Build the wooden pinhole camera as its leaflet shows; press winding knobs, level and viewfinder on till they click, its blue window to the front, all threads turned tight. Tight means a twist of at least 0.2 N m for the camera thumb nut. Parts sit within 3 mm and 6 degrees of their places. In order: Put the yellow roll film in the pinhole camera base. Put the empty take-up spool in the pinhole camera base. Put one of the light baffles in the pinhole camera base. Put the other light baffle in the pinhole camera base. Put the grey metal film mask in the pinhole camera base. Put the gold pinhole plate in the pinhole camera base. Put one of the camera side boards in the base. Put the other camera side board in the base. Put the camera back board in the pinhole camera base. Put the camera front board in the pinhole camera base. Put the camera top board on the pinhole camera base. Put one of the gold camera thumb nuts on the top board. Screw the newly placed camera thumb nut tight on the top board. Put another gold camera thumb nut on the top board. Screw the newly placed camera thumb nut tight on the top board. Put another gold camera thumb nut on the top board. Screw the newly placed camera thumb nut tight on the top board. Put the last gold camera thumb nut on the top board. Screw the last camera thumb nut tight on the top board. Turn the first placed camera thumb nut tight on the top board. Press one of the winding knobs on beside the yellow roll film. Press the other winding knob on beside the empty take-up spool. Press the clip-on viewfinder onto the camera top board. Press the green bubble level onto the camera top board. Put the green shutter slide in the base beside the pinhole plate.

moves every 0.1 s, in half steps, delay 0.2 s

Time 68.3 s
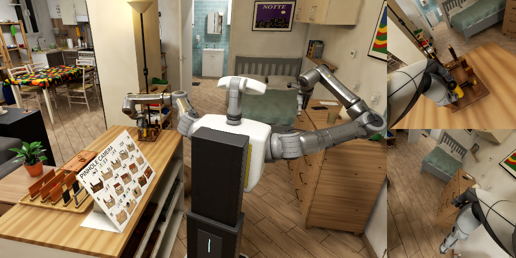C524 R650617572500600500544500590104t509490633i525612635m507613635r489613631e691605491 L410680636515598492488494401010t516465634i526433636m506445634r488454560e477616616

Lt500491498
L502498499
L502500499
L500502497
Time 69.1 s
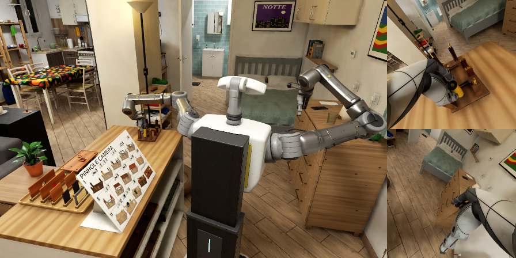C524 R650617572500600500544500590104t509490633i525612635m507613635r489613631e691605491 L410681636515599492488494401010t516465635i526433636m506444634r488454561e477617616

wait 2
L500500497
L500504497e501500502
L500506497e502502499
L500506497e501502502
L500504497
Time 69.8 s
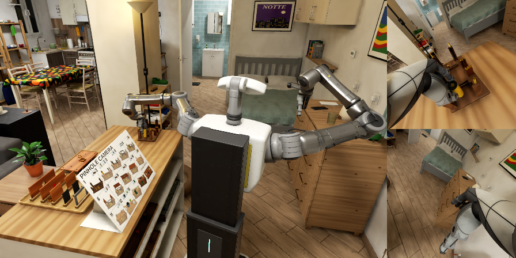C524 R650617572500600500544500590104t509490633i525612635m507613635r489613631e691604491 L410682636515598492488494401010t516465635i526433636m506444634r488454561e476617616

hold
L500498497
hold
hold
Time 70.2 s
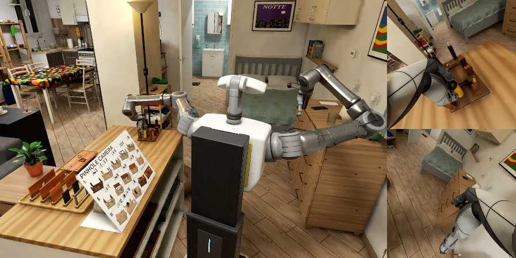C524 R650617572500600500544500590104t509490633i525612635m507613635r489613631e691604491 L410683636515598492488494401010t516465635i526433636m506444634r488454561e476617616

Lt501496499i499504499
Lt500501500i500501500
Li500499500m500499500
hold
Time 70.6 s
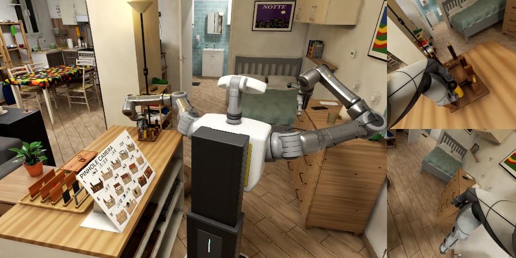C524 R650617572500600500544500590104t509490633i525612635m507613635r489613631e691604491 L410683636515599492488494401010t516465635i526432636m506444634r488454561e476617616

Lt500501500i500499500m500498500
Li500499500m500498500
Lt499505499i500495499m500494500
Lt499507499i499493499m500487501r500502505
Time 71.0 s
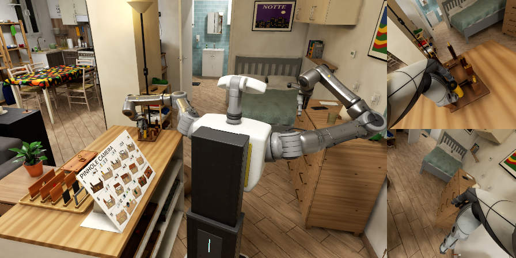C524 R650617572500600500544500590104t509490633i525612635m507613635r489613631e691604491 L410683636515599492488494401014t516467635i527431636m506443634r488454561e476617616

Lt499509500i499492500m500484502r500501506
Lt499506500i499496500r501501506
Lt500502500i500499500r501501505
Lt500499500i500502500m501498500r500501504
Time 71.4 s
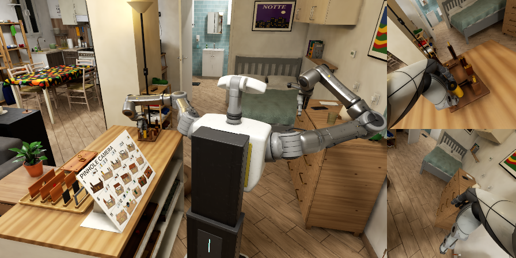C524 R650617572500600500544500590104t509490633i525612635m507613635r489613631e691604491 L410683636515599492488494401030t515474634i526424635m506430635r488455565e476617616

L500482497r500501503
L500452497i500501500
L500424497
L502408496
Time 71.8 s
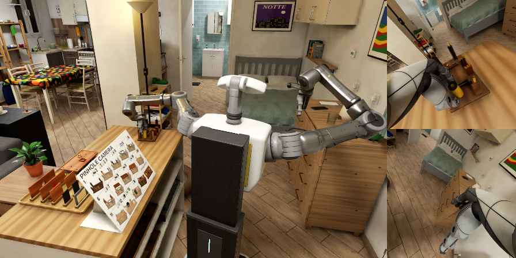C524 R650617572500600500544500590104t509490633i525612635m507613635r489613631e691604491 L410682636515598492488494401035t514475634i526424636m507425636r489456571e476617616

L501402494500498500500e509442496
L500402490500494500500e507428493
L495414479498484501500e510426490
L491436462498472501500e514444492
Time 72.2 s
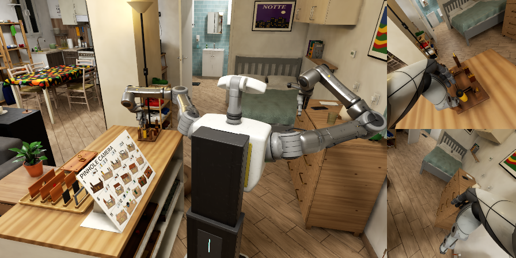C524 R650617572500600500544500590104t509490633i525612635m507613635r489613631e691604491 L410665636515599492489494401034t514475634i526424635m507424636r489457571e478607616

L487464450497464500500e515474497
L486482449496460501500e517490500
L486494449497460502500e519504503
L486496449497460502500e517504503
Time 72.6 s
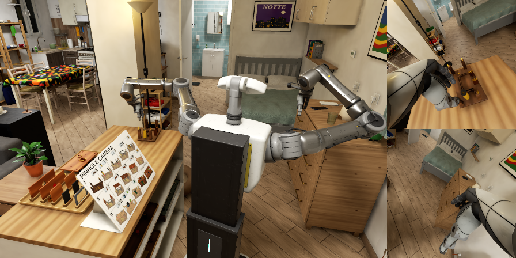C524 R650617571500600500544500590104t509490633i525612635m507613635r489613631e691604491 L408652630516599494506493400034t514475634i526424635m507424636r489457571e480596614

L486498449497460502500
L486498449496460501500
L486498449497460502500
L486498449497460502500
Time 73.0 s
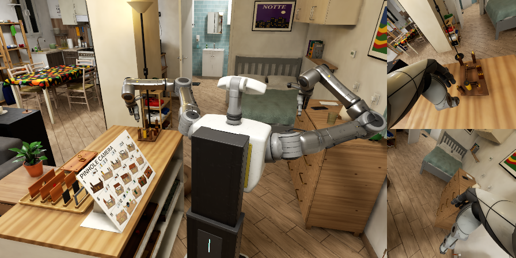C524 R650617572500600500544500590104t509490633i525612635m507613635r489613631e691604491 L405651620516599497534491406034t514475634i526424635m507424636r489457571e482596614

L486498449497460502500
L486498449496462501500
L486498449496462501500
L486498449497460502500
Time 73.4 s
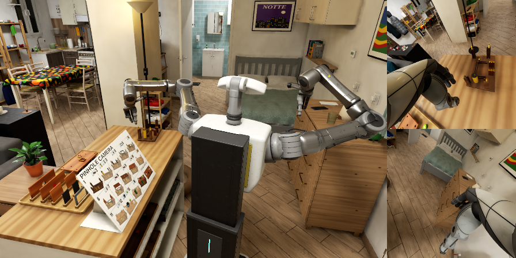C524 R650617572500600500544500590104t509490633i525612635m507613635r489613631e691604491 L402651610515599499560490420034t514475634i526424635m507424636r489457571e484598615

L486498449495460503500
L488498448497460502500
L488500448496460501500
L486500449496460501500
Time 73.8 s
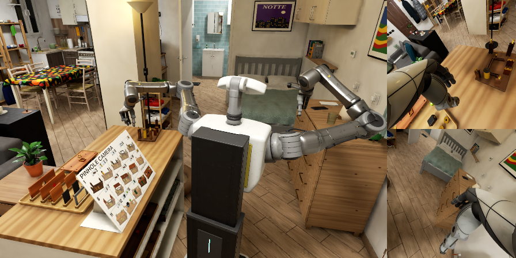C524 R650617572500600500544500590104t509490633i525612635m507613635r489613631e691604491 L399651600514599501580489440034t514475634i526424635m507424636r489457571e485601616

L486498449496460501500
L486498449497460502500
L486498449495460503500
L486498449495460503500
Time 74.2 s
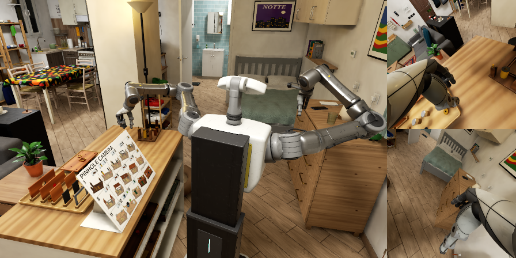C524 R650617572500600500544500590104t509490633i525612635m507613635r489613631e691604491 L396651590513599503593489466034t514475634i526424635m507424636r489457571e484604616

L486498449497460502500
L486500449497460502500
L486500449496460501500
L486498449496460501500
